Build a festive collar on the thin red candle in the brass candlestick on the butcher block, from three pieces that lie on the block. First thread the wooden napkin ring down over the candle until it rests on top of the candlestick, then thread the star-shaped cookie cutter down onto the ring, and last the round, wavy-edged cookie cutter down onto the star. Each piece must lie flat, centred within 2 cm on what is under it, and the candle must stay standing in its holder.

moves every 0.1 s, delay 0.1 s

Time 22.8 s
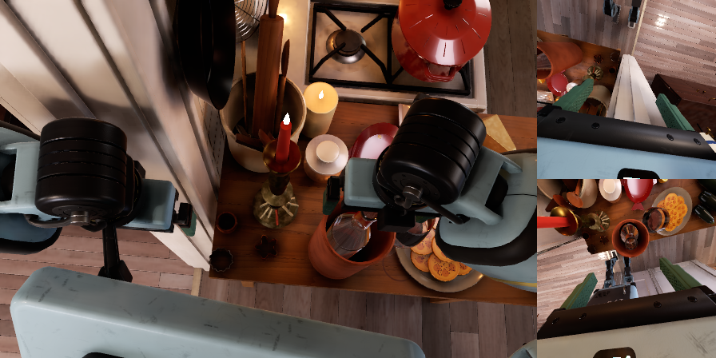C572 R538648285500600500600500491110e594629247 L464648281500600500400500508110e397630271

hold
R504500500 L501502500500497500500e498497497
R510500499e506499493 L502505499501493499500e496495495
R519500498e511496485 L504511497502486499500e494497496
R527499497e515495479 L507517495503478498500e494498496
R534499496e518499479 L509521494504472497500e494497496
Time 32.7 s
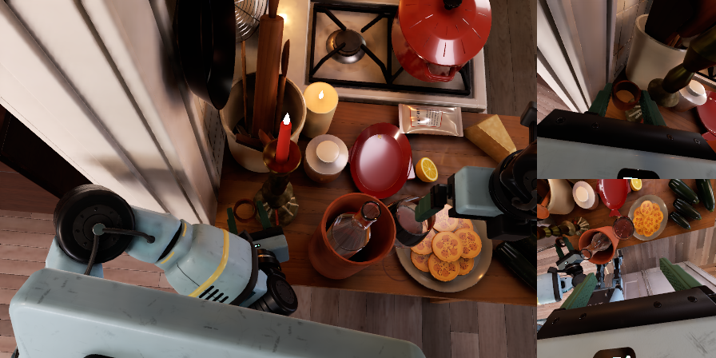C572 R568648283500600500600500491110e609630229 L494720304479548585597500523048e445655283

L510450484500503500500e501453480
Re500498498 L509449485500503500500e498454477
L508450486500503500500e495456475
L508449489500503500500e492458473
L509451492500503500500e489469480
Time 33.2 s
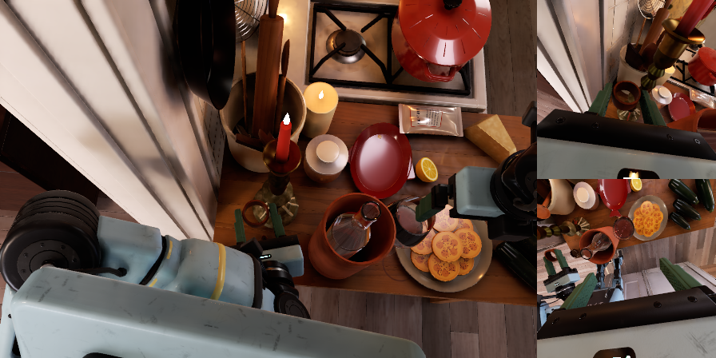C572 R568648283500600500600500491110e609629228 L499692296485548586598500517048e445629271

L510446497500503500500e486476484
L511446501500503500500e487480486
L512450503500503500500e489488491
L512448507501503500500e491490493
L511452509500503500500
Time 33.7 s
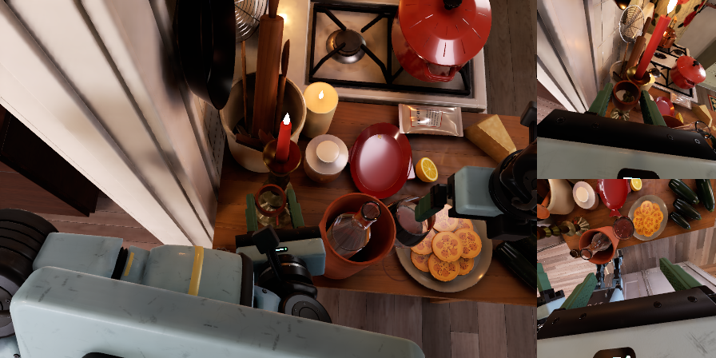C572 R568648283500600500600500491110e609630229 L506663296490548587599500511048e439616262

L511456510501503500500e496495496
L510464508501502500500e501503502
L507475506e502506506
L504485504500501500500e501505505
L502492502e500502502
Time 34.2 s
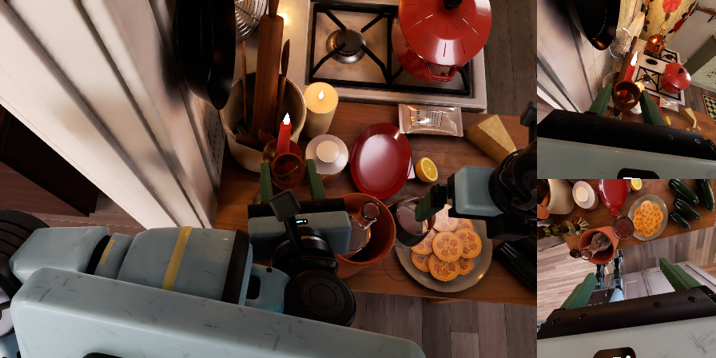C572 R568648283500600500600500491110e609630229 L510643300493548587600500508048e438616262

hold
hold
hold
L500497503
L499493507
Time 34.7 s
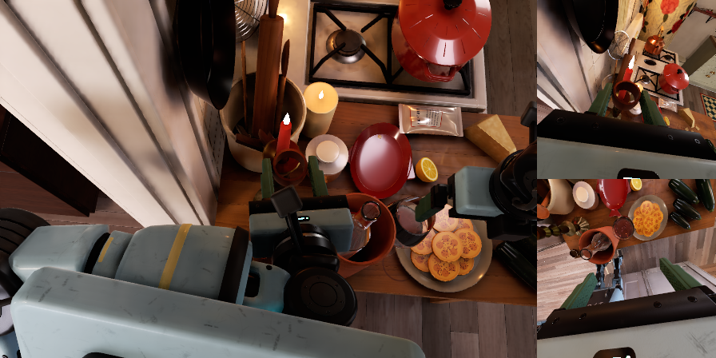C572 R568648283500600500600500491110e609630229 L510642300494548587600500507048e438616263

L499487513
L498484520
L498486527
L498493530
L498504522
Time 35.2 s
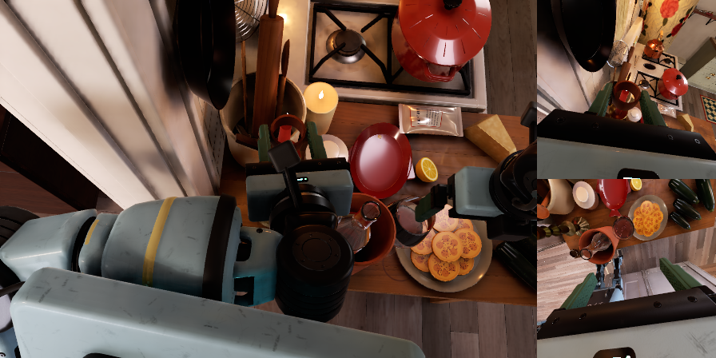C572 R568648283500600500600500491110e609630229 L510636309493548587600500507048e437617263

L498513512
L500519504
L502523501
L502528501
L501531500
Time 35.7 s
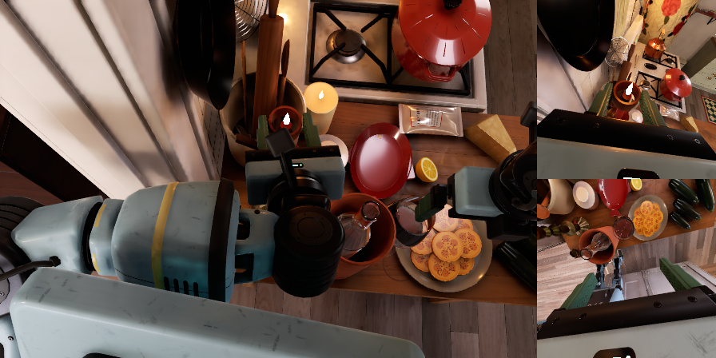C572 R568648283500600500600500491110e609630229 L509645316494548588600500507048e436621267

L500532499
L500533499
L500531499
L500528498e502507505
L500520499
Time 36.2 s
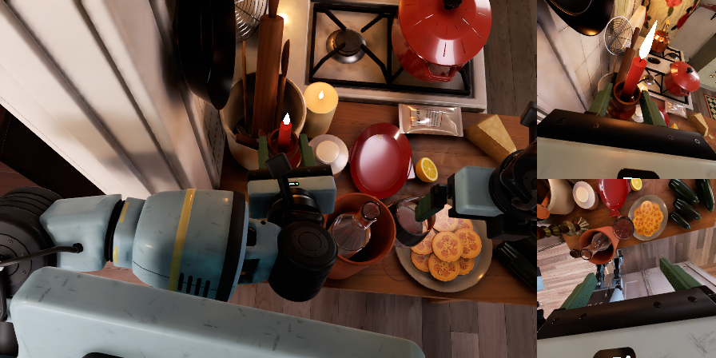C572 R568648283500600500600500491110e609630229 L509662315494548587600500507048e436627272

L501512500
L500510501
L500506501
hold
hold
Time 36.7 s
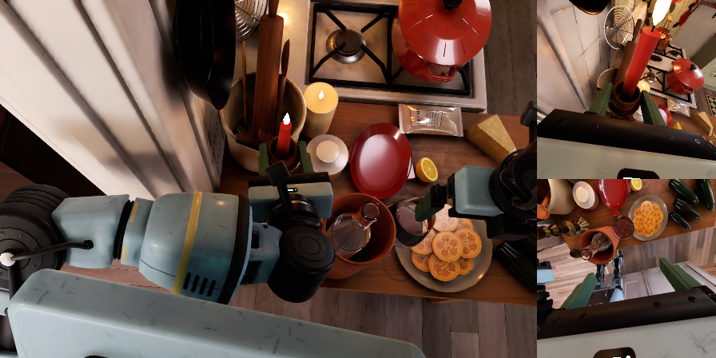C572 R568648283500600500600500491110e609629229 L510668315494548588600500507048e437629273

hold
hold
L501501501500500500519
hold
hold
hold
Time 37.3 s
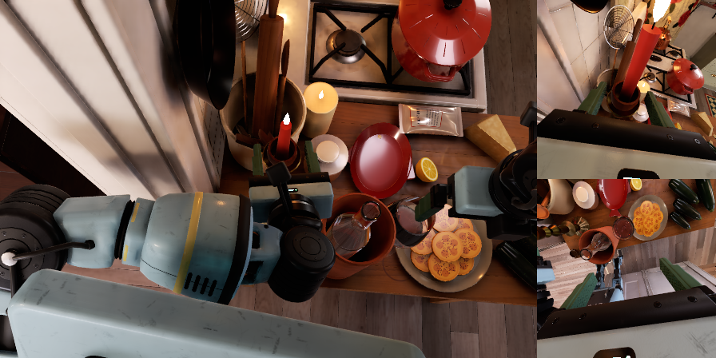C572 R568648283500600500600500491110e609629229 L510668316494548588600500507067e438629273

hold
hold
hold
L500500494
L500500486
L502499475
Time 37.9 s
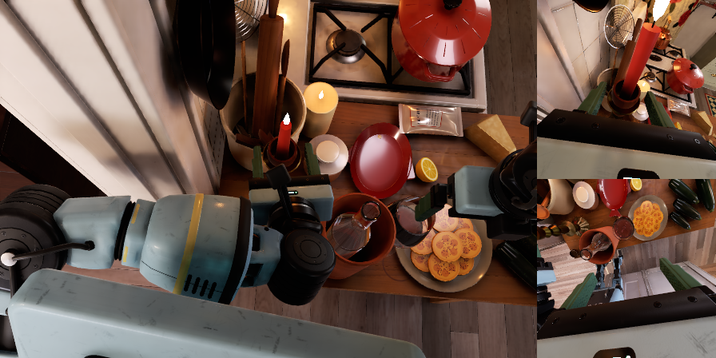C572 R568648283500600500600500491110e609629229 L510668314494548588600500507067e438629273

L503499466e509490490
L503502458499500500500e511481482
L500509455e512484483
L498525465498501500500e512499495
L496543478495502500500e510513507
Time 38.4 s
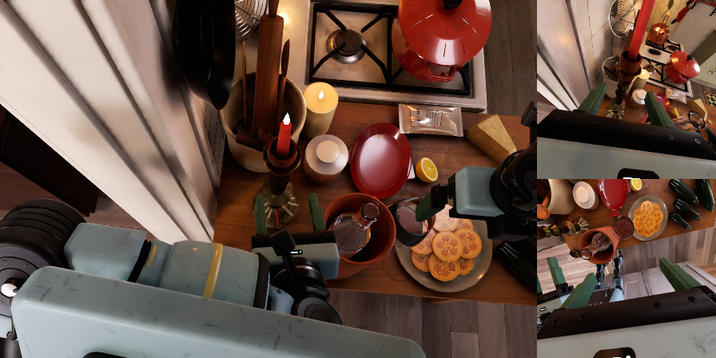C572 R568648283500600500600500491110e609630229 L511671293494548587600500507067e443622267

L495552488495502500500e510519511
L494554492495502500500e510524513
L494554493496502500500e509524513
L493552494497502500500e510523512
Re500498499 L493552494497502500500e511525510
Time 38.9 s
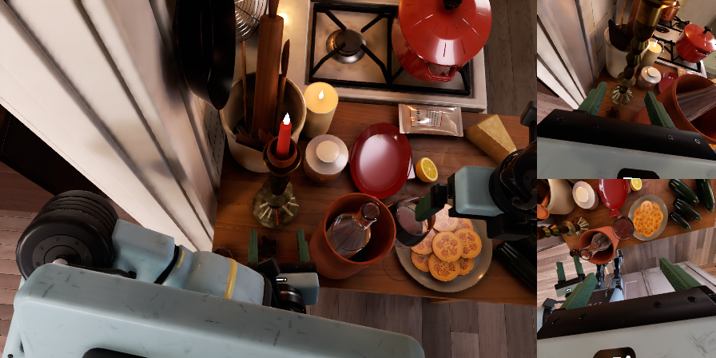C572 R568648283500600500600500491110e609630229 L508700287498555584600500503067e448633272

L493553494497502500500e512529510
L494555494498502500500e514538511
L496553494500502500500e513543511
L497546494500502500500e510543509
L497539494e504542509
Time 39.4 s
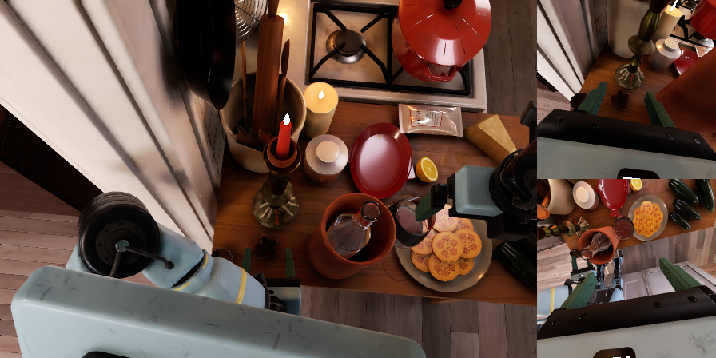C572 R568648283500600500600500491110e609630229 L505729284501557582600500499067e455651278

L498526496500501500500e502530506
L500514498500501500500
L500507499
hold
hold
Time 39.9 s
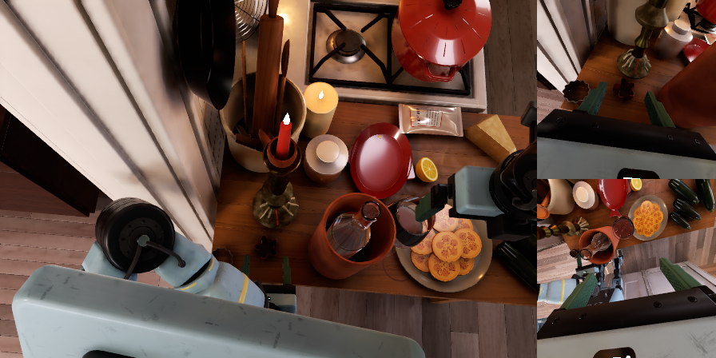C572 R568648283500600500600500491110e609630229 L504739282502557582600500498067e457664281

hold
L500503504
L501507507
L501514512
L500519515
L500517515
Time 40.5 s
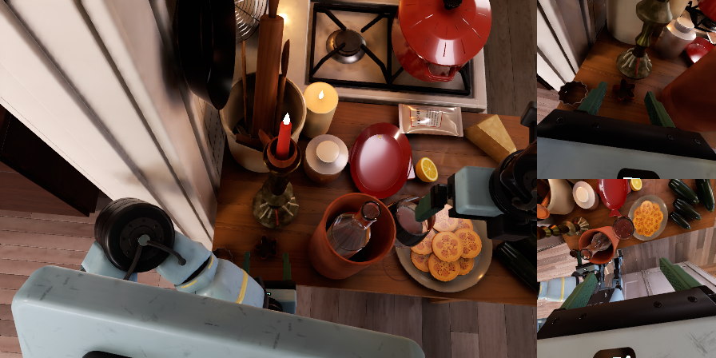C572 R568648283500600500600500491110e609630229 L505742285502557582600500498067e456666281

L500514512e494513503
L500512510500499500500e493516504
L500512508e494515503
L500510506e496511502
L501506505
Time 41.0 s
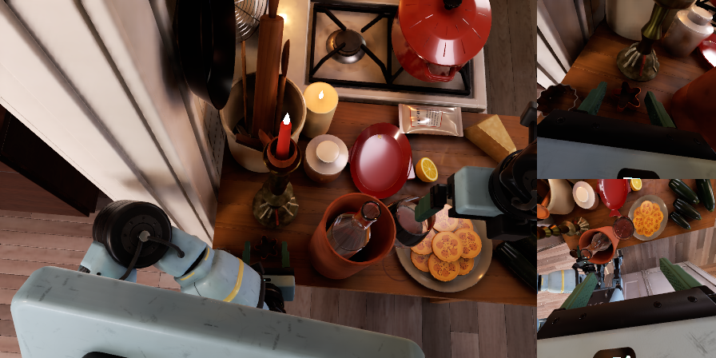C572 R568648283500600500600500491110e609630229 L504751292501558582600500499067e453674283

L500505502
hold
hold
hold
L500500500500500500494
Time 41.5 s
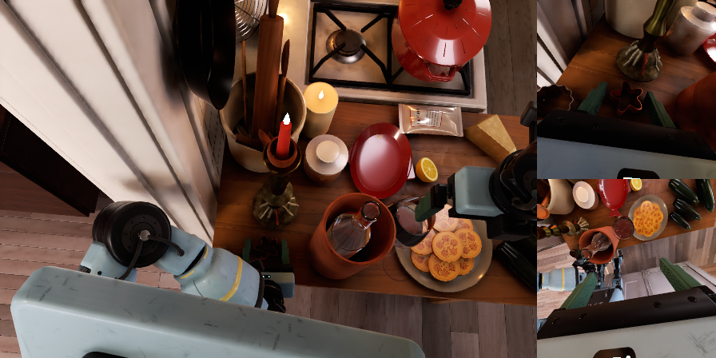C572 R568648283500600500600500491110e609630229 L504753293501557582600500499067e453675283

hold
L500500500500500500494
hold
L501500500500500500494
hold
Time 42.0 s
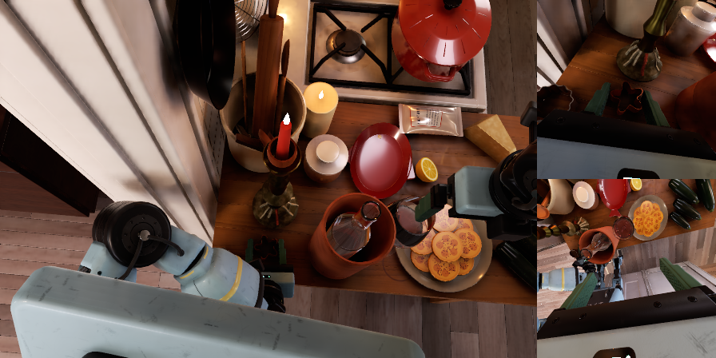C572 R568648283500600500600500491110e609630229 L504753293501557582600500499051e453675283

L500500500500500500494
hold
L500499500500500500494
hold
L500500500
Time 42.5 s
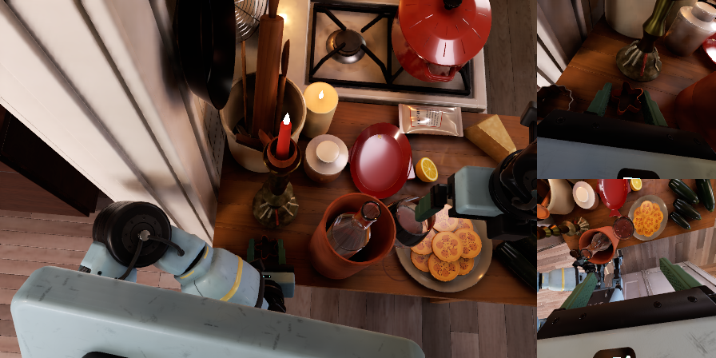C572 R568648283500600500600500491110e609630229 L505752293501557582600500499050e453675283

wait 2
L500495499
L500488498
L500479498
L501470497
L500461499e493473500
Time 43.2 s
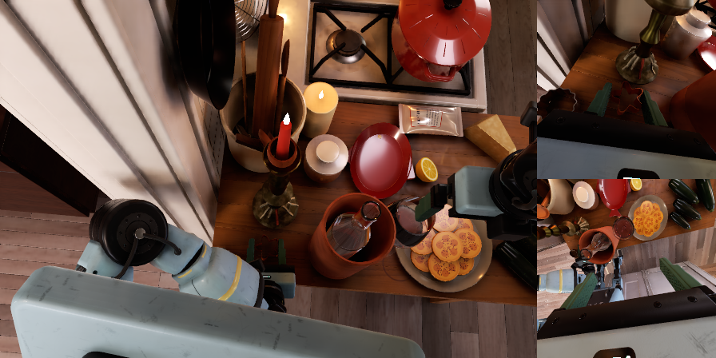C572 R568648283500600500600500491110e609630229 L505747292501558582600500499050e452672283

L500456499500499500500e492469499
L502452499e491469498
L503449500500499500500e491470497
L504448501500498500500e491467494
L503448501e494458488
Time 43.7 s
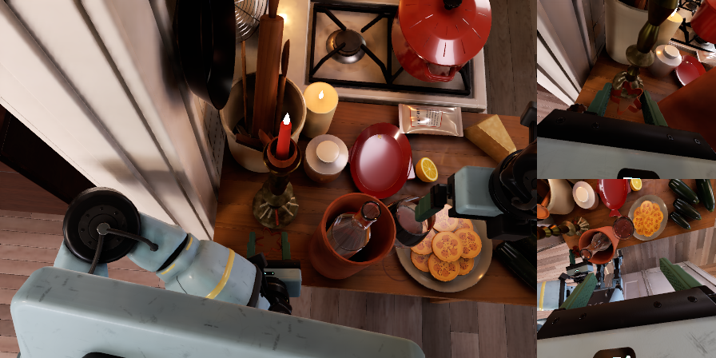C572 R568648283500600500600500491110e609630229 L505725292501558582600500499050e447656283

L501448500501498500500e493457486
L498451499e489460485
Re500498499 L501447503500498500500e488457481
L503453503e490470485
L505451505500499500500
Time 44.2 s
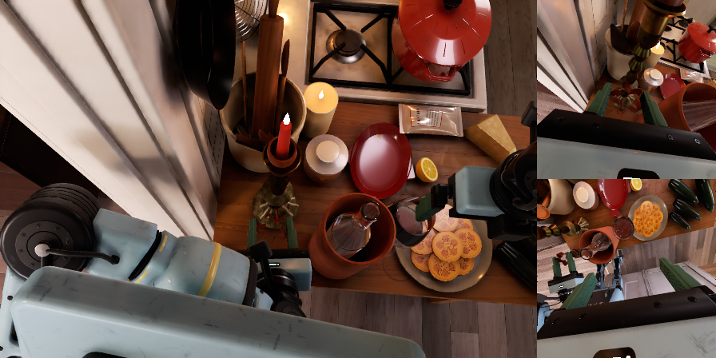C572 R568648283500600500600500491110e609630229 L506694292498558582600500503050e442633275

L505451507501499500500
L504452509500498500500
L504451510
L504451510501499500500
L503451510501499500500
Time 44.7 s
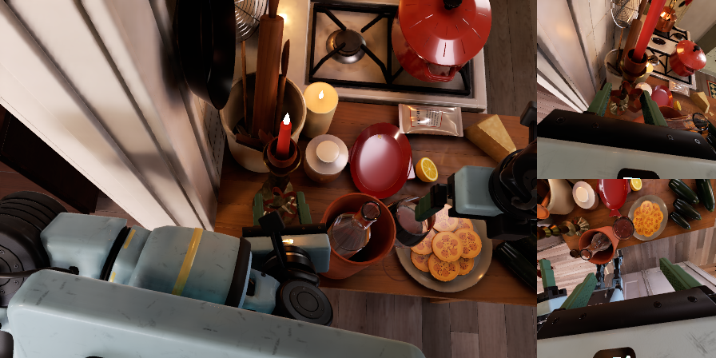C572 R568648283500600500600500491110e609629229 L509666296496558581600500505050e437623269

L503455509
L502464508500499500500
L501475506
L501485503
L501493501
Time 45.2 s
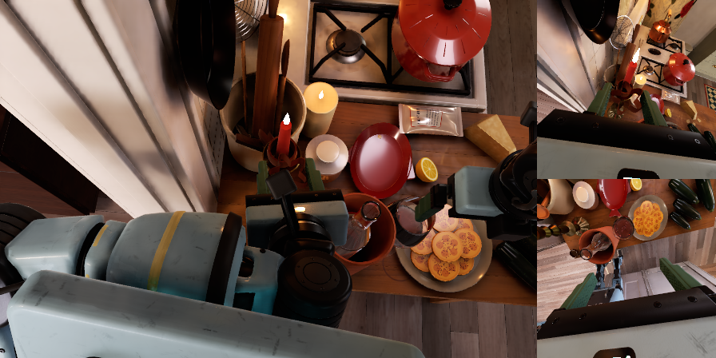C572 R568648283500600500600500491110e609629229 L510645301494558581600500507050e436617264

hold
hold
L500497502
L500494505
L499489510
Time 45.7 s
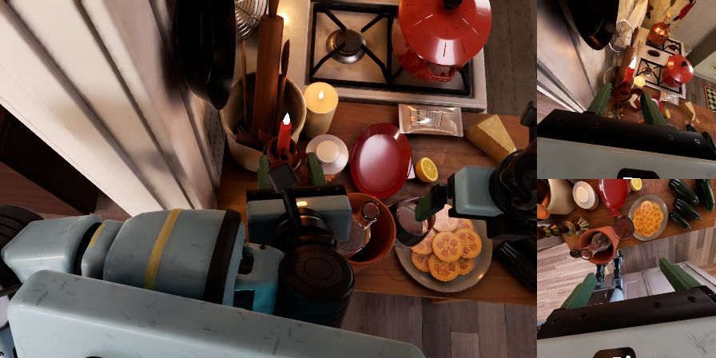C572 R568648283500600500600500491110e609629229 L510642301494558581600500507050e437616263

L498485516
L498486524
L499491529
L499499526
L500506518
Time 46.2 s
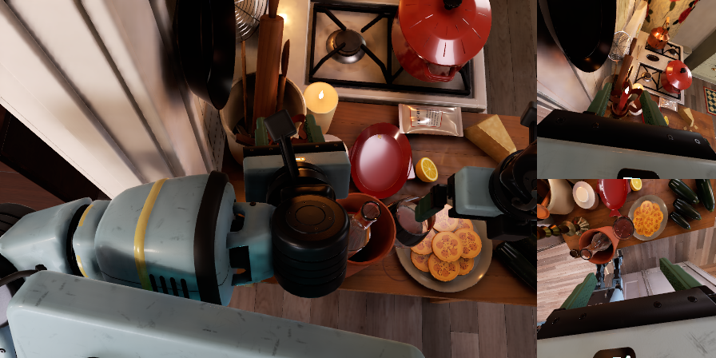C572 R568648283500600500600500491110e609629229 L509636313494558581600500507050e436617264

L500512510
L500517503
L499521501e496504504
L498526501
L498528499
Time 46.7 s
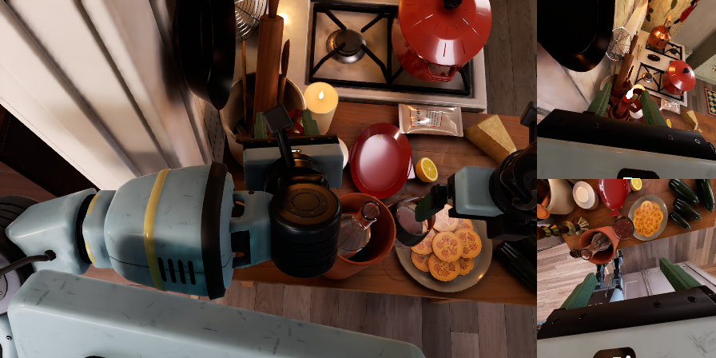C572 R568648283500600500600500491110e609630229 L509644317494557582600500507050e435620267

L499529498
L500526499
L500521500
L501515500
L501510500
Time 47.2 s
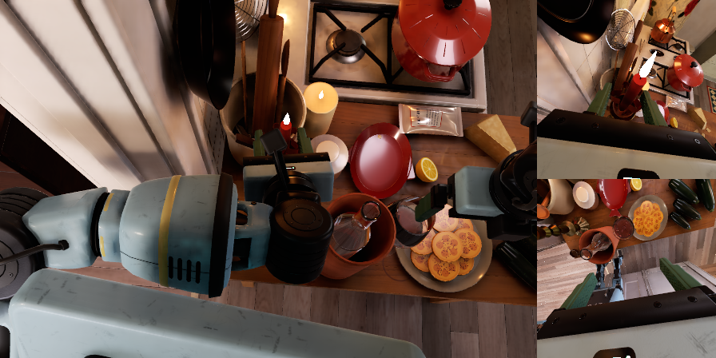C572 R568648283500600500600500491110e609630229 L508659317494558582600500507050e434625271

L501507500
L501505500
hold
L500501499
hold
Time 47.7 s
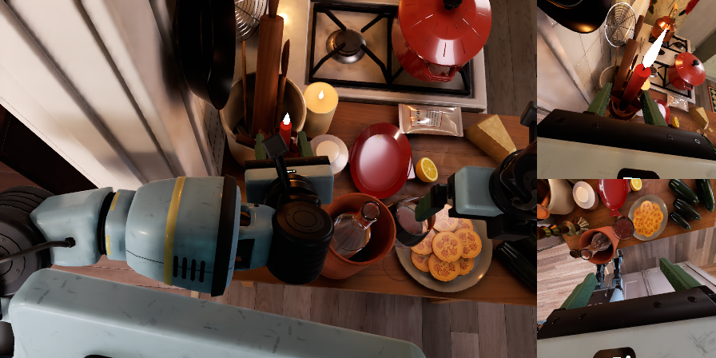C572 R568648283500600500600500491110e609630229 L509662317494558581600500507050e435626272

hold
L500499501500500500519
hold
L500500500
hold
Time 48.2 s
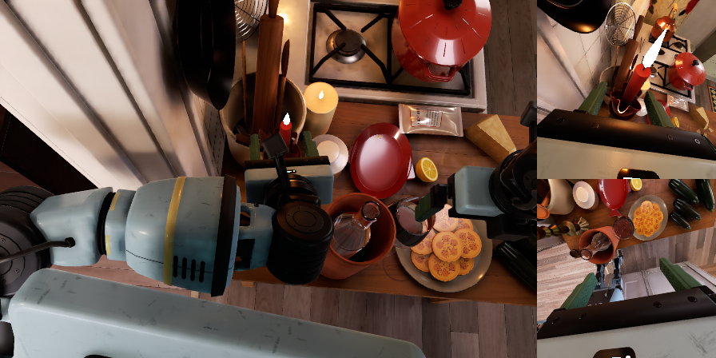C572 R568648283500600500600500491110e609630229 L509662317494558581600500507070e435626272

hold
hold
L500500495
L501500488
L502499476
L503499465
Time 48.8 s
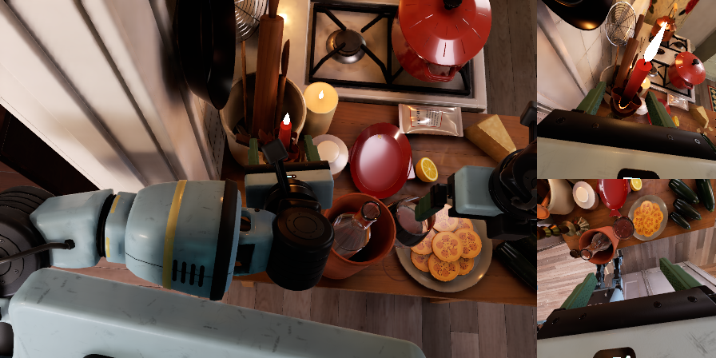C572 R568648283500600500600500491110e609630229 L509662314494558582600500507069e435626272

L503502458
L501509457500499500500e511491490
L496523465500498500500e510495493
L490537473500497500500e509496493
L485547481500496500500e509501497
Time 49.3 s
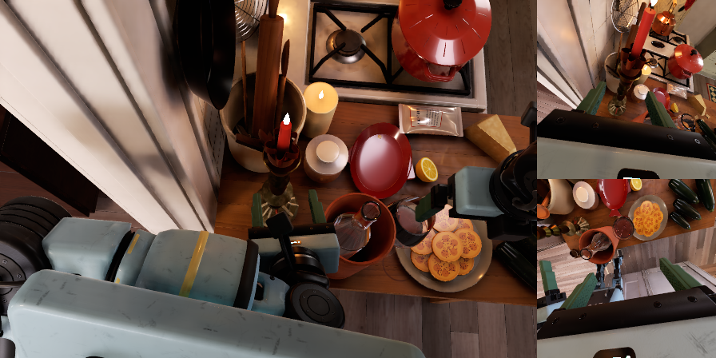C572 R568648283500600500600500491110e609629229 L510666293494557582600500508069e440622267

L483549486500496500500e509509504
Re500497498 L481549489499496500500e509515509
L479550490499496500500e510518511
L480550490500496500500e514519509
L481552490500496501500e517526511
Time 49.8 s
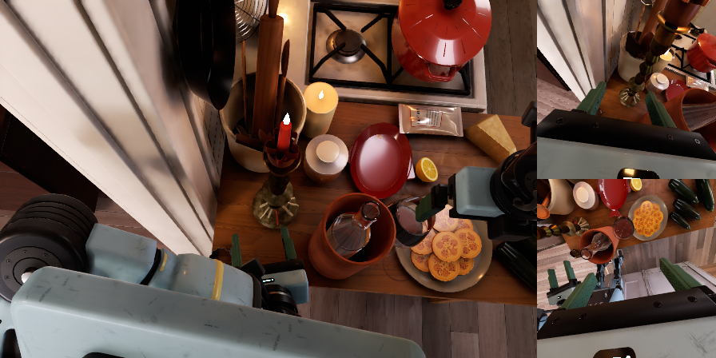C572 R568647283500600501600500491110e609629228 L500693285488557581599499515069e445627270

L482549489501496501500e518531513
L480548488502496501500e516538515
L481547490502497500500e514544514
L483550491501497500500e512550514
L485546492501497501500e510550512
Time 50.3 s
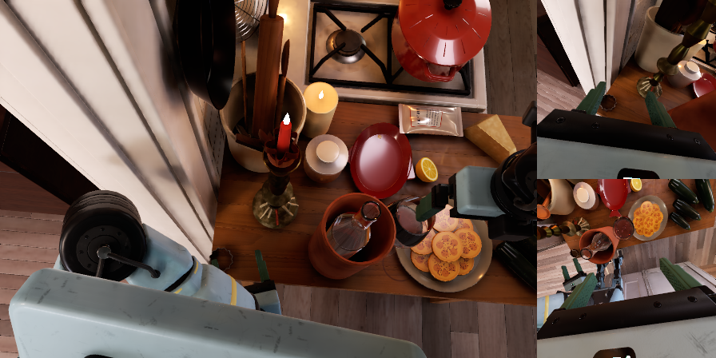C572 R568647283500600501600500491110e609629228 L489720279482555582597500522069e454646277

L487534494501497501500e507539507
L491523494501498500500e505524502
L494514496
L497506499
hold
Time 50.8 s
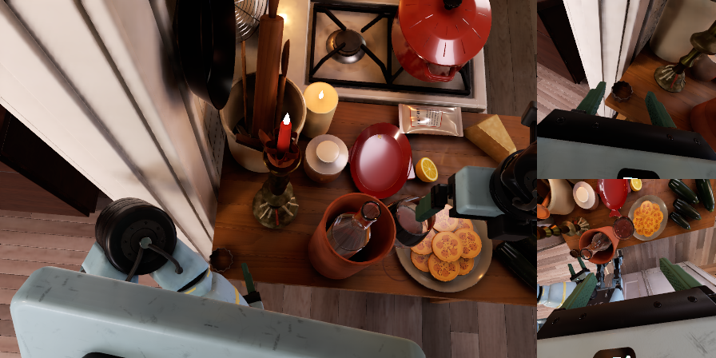C572 R568648283500600500600500491110e609629228 L484737276478553582597500526069e457663280

L500500500
hold
L500500500
L498504503500499500500
L496508507
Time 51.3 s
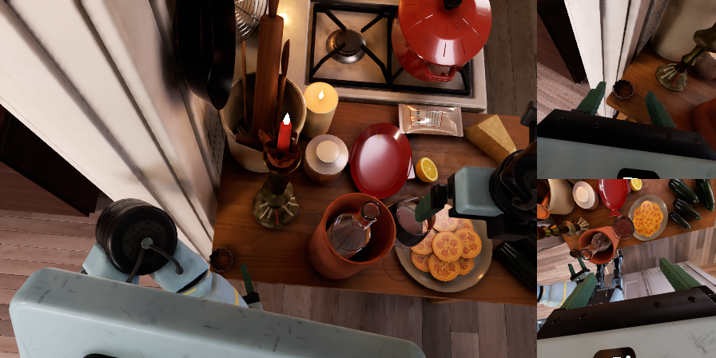C572 R568648283500600500600500491110e609629229 L483738275478553582597500526069e457664280

L496514512
L495519515
L495519514
L496515511
L497512509
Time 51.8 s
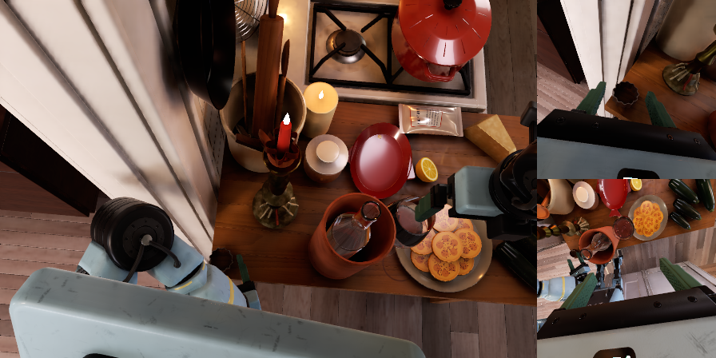C572 R568648283500600500600500491110e609629229 L480746282477553582596500527069e455668282

L497510508e493510504
L497509506e491512505
L498508505e493512504
L500504503e496506501
hold
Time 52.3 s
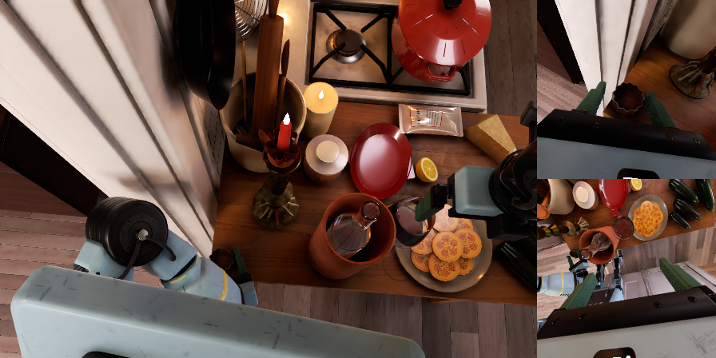C572 R568648283500600500600500491110e609630229 L479752286477553582596500527069e451673284

hold
hold
L500500501500500500494
hold
L500500500500500500494
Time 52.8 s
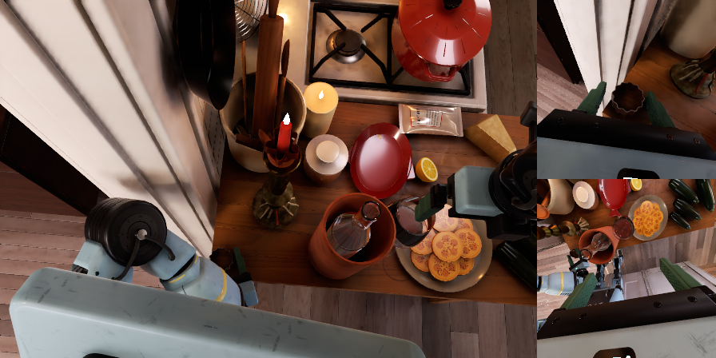C572 R568648283500600500600500491110e609629229 L479752286477553582596500527068e451673284

hold
L500500500500500500494
hold
L500500500500500500494
hold
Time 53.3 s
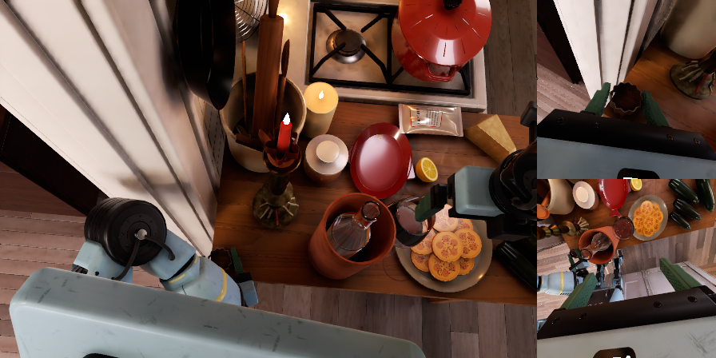C572 R568648283500600500600500491110e609629229 L479752286477553582596500527055e451673284

L500500500500500500494
hold
hold
L500495499
L500488498
L501478497
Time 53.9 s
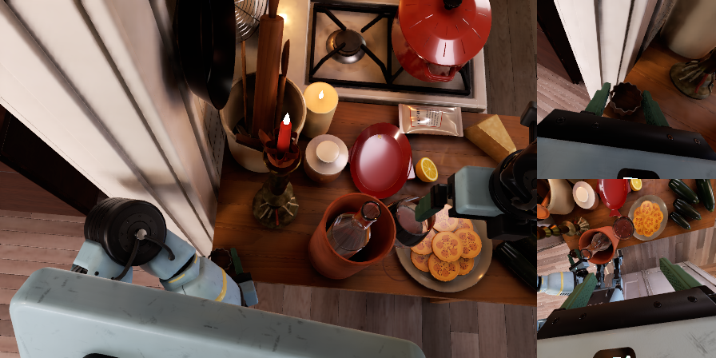C572 R568648283500600500600500491110e609629229 L479751286477553582596500527054e451673284

L504467496
L507457498500501500500
L510452501500502500500e493462496
L511450504501503500500e497449490
L512450505501503500500e498443483
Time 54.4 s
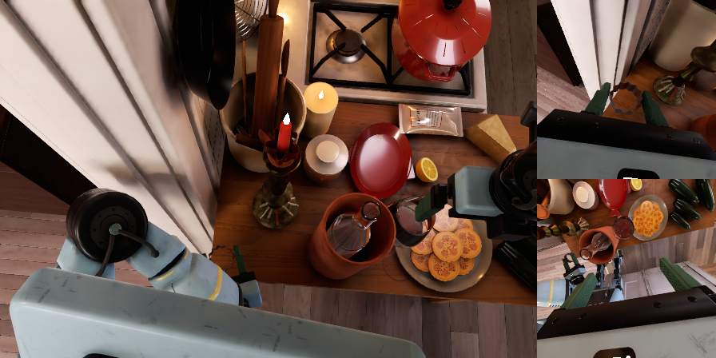C572 R568648283500600500600500491110e609629229 L481735285478553582597500526054e447659283

L514450504500503501500e494447481
L516449505500503500500e492448478
Re500501499 L515451506500503500500e489455478
L515450507500503500500e484465482
L516449507500503500500e482474486
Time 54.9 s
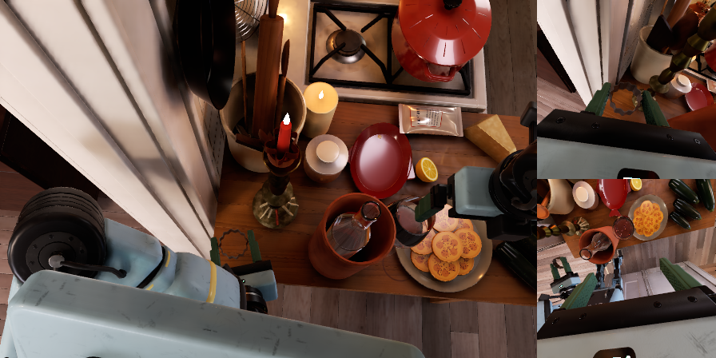C572 R568648283500600500600500491110e609629228 L490704288483553583598500519054e444630272

L516448508500503500500e484478487
L517451508500503500500e488482489
Re501501501 L519452509501503500500e492485489
L519454510501503500500e494487489
L518453510500503500500e495491491
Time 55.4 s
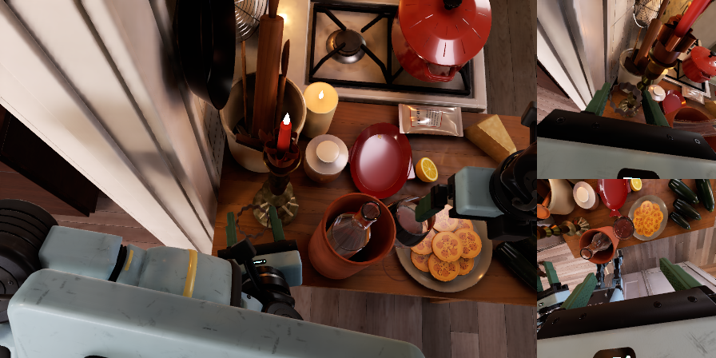C572 R568647283500600500600500491110e609629228 L499676292488553584599500514054e437618265

L517450512500503499500e497494495
L516453514500503499500
L515459513501502500500
L513468511501502500500
L509477507
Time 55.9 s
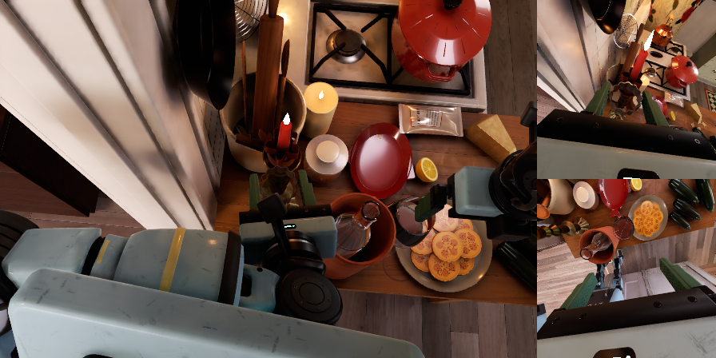C572 R568648283500600500600500491110e609629229 L508651299492554584600500509054e436615261

L503486504e501502502
L500494502
L500499501
hold
hold
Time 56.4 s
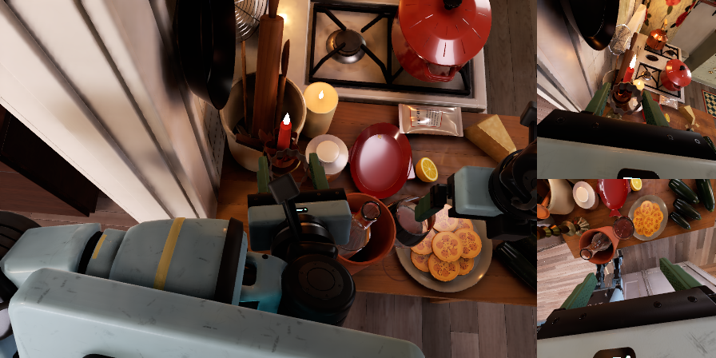C572 R568648283500600500600500491110e609629229 L510644301494553585600500508054e437615261

L500496502
L500492505e500504504
L499487511
L499485517
L499487523500501500500
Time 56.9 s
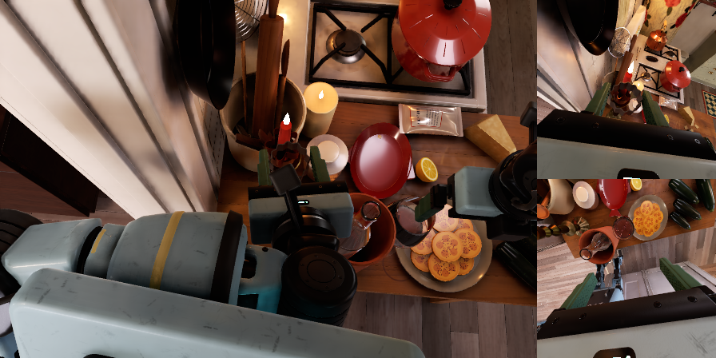C572 R568648283500600500600500491110e609629229 L510640304493553584600500508054e437616262

L498493527
L498501525
L499507518
L501513509
L502517502
